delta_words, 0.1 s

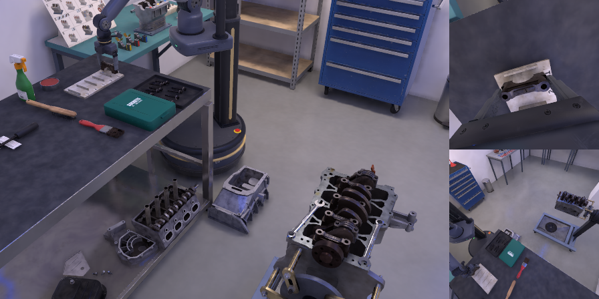R -578 1004 2070, 0 100 0, 86 0 -51, 95. Base. Camera 1864, 1 60 80, 100 -2 0

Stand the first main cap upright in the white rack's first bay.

R right 1 down 7 close 10 B500500500
